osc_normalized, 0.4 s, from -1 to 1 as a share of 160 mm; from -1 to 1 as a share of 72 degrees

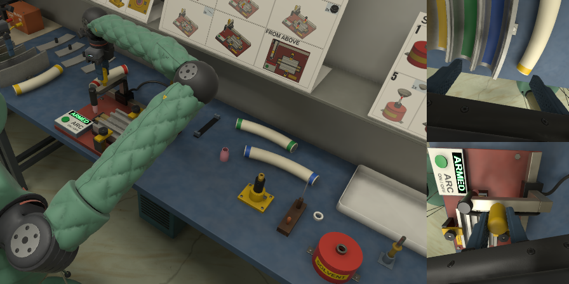R 620 175 203, 0 0 -100, 95 31 0, 28. L 507 652 167, 0 0 -100, 0 -100 0, 110. Camera -112 -808 992, 62 40 -68, 60 -79 8

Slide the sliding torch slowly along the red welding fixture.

[0.001, -0.015, 0.000, 0.000, 0.000, 0.000, 0.61, 0.000, 0.000, 0.000, 0.000, 0.000, 0.000, -1.00]
